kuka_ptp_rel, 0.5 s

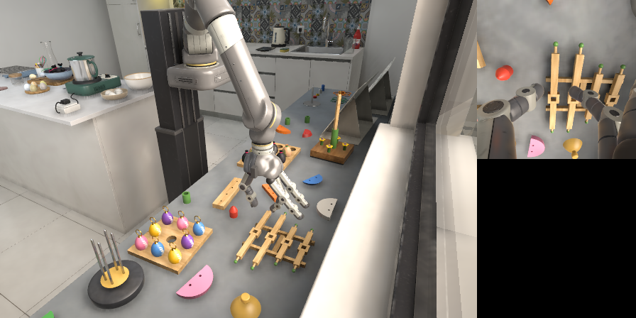R joints 52 59 18 93 -40 35 -26, 523 -367 891, 4 -3 -100, 100 3 4, 40, tips 0 -33 176, 30 121 160, 0 31 179, -30 122 159. Torso joints 922. Base. Camera 840 -1044 1451, -45 76 -48, 87 49 -3

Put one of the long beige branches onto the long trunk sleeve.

PTP_REL {A1 0.03, A2 0.02, A3 0.01, A4 -0.03, A5 0.01, A6 0.02, A7 -0.05}
GRIP(76.3)
SET_thumb({thumb_x 0.0, thumb_y -26.5, thumb_z 6.1})
SET_index({index_x 0.0, index_y -14.5, index_z 12.4})
SET_middle({middle_x 0.0, middle_y 25.0, middle_z 5.0})
SET_ring({ring_x 0.0, ring_y -15.9, ring_z 12.8})
